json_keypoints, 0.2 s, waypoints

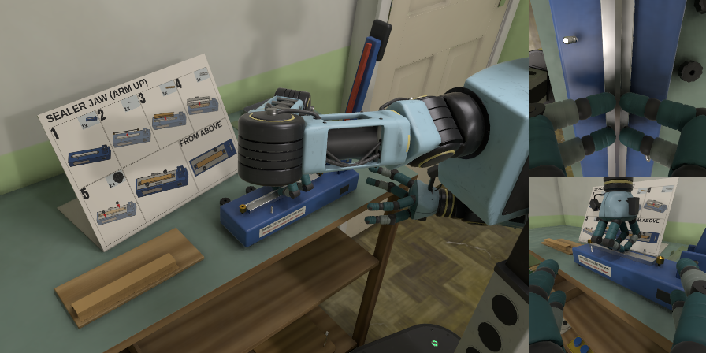R 205 196 93, 56 83 -2, 83 -56 1, 112, tips 19 -66 131, 19 66 131, -19 66 131, -19 -66 131. L 313 354 58, 0 0 -100, 97 25 0, 2, tips 19 9 109, 19 -9 109, -19 -9 109, -19 9 109. Base. Camera -430 750 757, 71 -33 -62, -39 -92 4
{"right": {"points": [138.5, 96.1, 94.4, 150.6, 232.4, 92.2, 260.0, 159.1, 92.9], "thumb": [18.6, -65.9, 131.1], "index": [18.6, 65.7, 131.2], "middle": [-18.6, 65.7, 131.2], "ring": [-18.6, -65.8, 131.2]}, "left": {"points": [313.2, 354.0, 178.3, 324.1, 356.4, 58.3, 302.6, 350.8, 58.2], "thumb": [18.6, 9.1, 108.7], "index": [18.6, -9.4, 108.7], "middle": [-18.6, -9.2, 108.7], "ring": [-18.6, 9.1, 108.9]}, "base": [0.0, 0.0, 0.000]}

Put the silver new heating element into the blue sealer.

{"right": {"points": [138.7, 96.1, 94.3, 150.8, 232.4, 92.0, 260.2, 159.1, 93.0], "thumb": [18.6, -65.8, 131.2], "ring": [-18.6, -65.7, 131.2]}, "left": {"points": [313.4, 354.0, 178.1, 326.5, 357.0, 58.1, 300.5, 350.1, 58.1], "thumb": [18.6, 12.0, 108.6], "index": [18.6, -10.8, 108.4], "middle": [-18.6, -11.5, 108.2], "ring": [-18.6, 12.1, 108.6]}, "base": [-0.1, 0.0, 0.000]}
